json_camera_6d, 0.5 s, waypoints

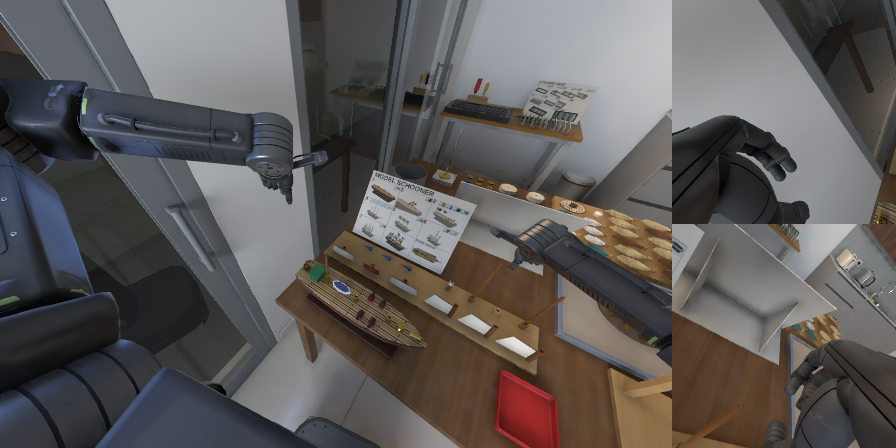R 500 107 621, 6 69 72, 82 -44 36, 15, tips 14 20 91, 14 58 92, 5 37 62, -8 34 55, -18 33 50. L -114 -69 525, 4 67 75, 37 68 -63, 26, tips 12 -21 104, 19 -59 106, 6 -59 105, -8 -34 55, -18 -33 50. Base. Camera 1517, 0 -72 -69
{"right": {"position": [0.500, 0.107, 0.621], "rotation": [-0.568, -0.567, 0.596, 0.821, -0.443, 0.360], "gripper": 0.015, "thumb": [0.014, 0.020, 0.091], "index": [0.014, 0.058, 0.092], "middle": [0.005, 0.037, 0.062], "ring": [-0.008, 0.034, 0.055], "little": [-0.018, 0.033, 0.050]}, "left": {"position": [-0.114, -0.069, 0.525], "rotation": [0.928, -0.302, 0.218, 0.370, 0.682, -0.630], "gripper": 0.026, "thumb": [0.012, -0.021, 0.104], "index": [0.019, -0.059, 0.106], "middle": [0.006, -0.059, 0.105], "ring": [-0.008, -0.034, 0.055], "little": [-0.018, -0.033, 0.050]}, "base": [0.000, 0.000, 0.000]}

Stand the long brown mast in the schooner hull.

{"right": {"position": [0.490, 0.127, 0.666], "rotation": [-0.568, -0.572, 0.592, 0.821, -0.446, 0.357], "gripper": 0.015, "thumb": [0.013, 0.020, 0.091], "index": [0.014, 0.058, 0.091], "middle": [0.005, 0.037, 0.062], "ring": [-0.008, 0.034, 0.056], "little": [-0.018, 0.033, 0.050]}, "left": {"position": [-0.114, -0.069, 0.526], "rotation": [0.928, -0.302, 0.217, 0.370, 0.682, -0.631], "gripper": 0.025, "thumb": [0.012, -0.021, 0.104], "index": [0.019, -0.059, 0.106], "middle": [0.006, -0.059, 0.105], "ring": [-0.008, -0.034, 0.054], "little": [-0.018, -0.033, 0.050]}, "base": [0.000, 0.000, 0.000]}
